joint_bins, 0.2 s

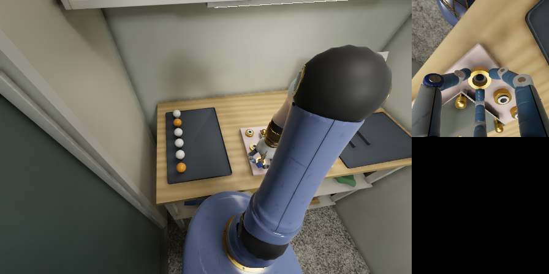R joints 22 14 -8 137 7 28 -53, 337 -143 53, 3 1 -100, 95 31 3, 35, tips 0 -27 146, 22 12 146, -22 12 146. Torso joints 531. Base. Camera 13 140 707, 59 -9 -80, -15 -99 0

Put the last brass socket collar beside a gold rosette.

129 133 129 129 130 122 126 36 128 128 128 128 128 128 128 128 128 128 128 128 128
